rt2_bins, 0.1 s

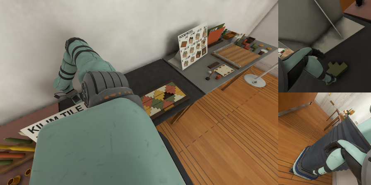R 252 -232 65, 0 0 -100, -98 22 0, 65, tips 13 1 105, 18 78 105, 3 78 105. L -220 501 48, 0 0 -100, -39 92 0, 65, tips 13 0 105, 18 -78 105, 4 -78 106. Base. Head 66 54. Camera 48 68 636, 19 54 -82, 91 -41 -5

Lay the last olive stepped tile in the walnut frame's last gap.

0 128 128 128 128 128 128 51 128 128 128 128 128 128 128 128 128 128 128 127 128 128 128 49 128 128 128 128 128 128 128 128 128 128 128 128 128 128
